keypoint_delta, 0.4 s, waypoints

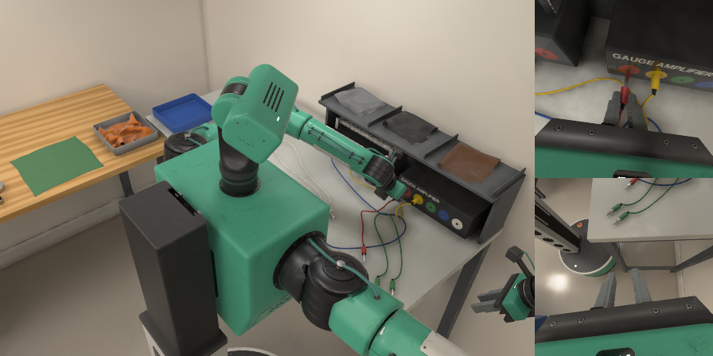R 493 907 638, -45 80 39, 67 1 74, 26. L 411 998 1110, 46 80 38, 63 0 -77, 13. Base. Camera 1891, 0 64 77, 100 0 0

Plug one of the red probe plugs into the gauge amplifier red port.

R500500500 L502501501493499510509499490 B500500500
